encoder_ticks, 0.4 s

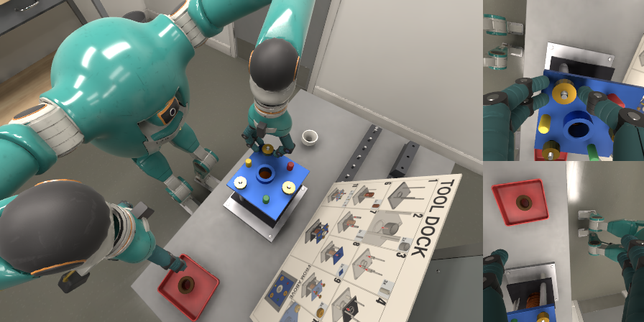R joints 141 82 -84 102 125 -107 -125, 437 -249 227, -17 1 -99, -99 1 17, 126, tips 0 -76 145, 12 74 146, -12 74 147. L joints 146 53 -94 95 -61 87 76, 488 55 175, 1 0 -100, 99 13 1, 33, tips 0 25 146, 12 -25 147, -12 -25 147. Torso joints 363. Base. Camera 626 -185 634, -32 34 -88, 79 61 -6
3647,2983,1087,3205,3465,827,622,126,0,-76,145,12,74,146,-12,74,147,3706,2655,980,3131,1358,3033,2918,33,0,25,146,12,-25,147,-12,-25,147,363,0,0,2048

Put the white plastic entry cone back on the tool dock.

3647,2983,1088,3205,3465,827,622,126,0,-75,145,12,74,146,-12,73,147,3706,2655,980,3131,1358,3034,2917,20,0,22,145,12,-14,147,-12,-16,147,363,0,0,2048
